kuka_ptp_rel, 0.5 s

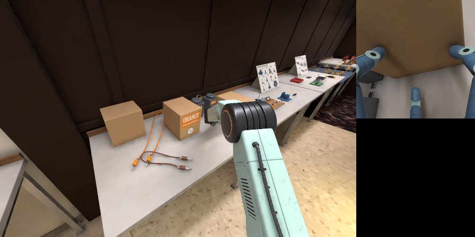R joints 22 35 81 91 -34 89, 613 -417 85, 39 -80 -46, -58 18 -80, 100, tips 0 -59 147, 56 32 146, -43 25 147. Torso joints 154. Base. Camera 63 176 564, 76 -34 -55, -41 -91 0

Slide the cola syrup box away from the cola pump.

PTP_REL {A1 -2.80, A2 -3.42, A3 4.71, A4 -1.02, A5 -2.44, A6 2.67}
GRIP(91.5)
SET_thumb({thumb_x 0.0, thumb_y 20.8, thumb_z 2.8})
SET_index({index_x -10.5, index_y -4.6, index_z 0.0})
SET_base({forward 0.2, left -0.3, turn_left -0.04})
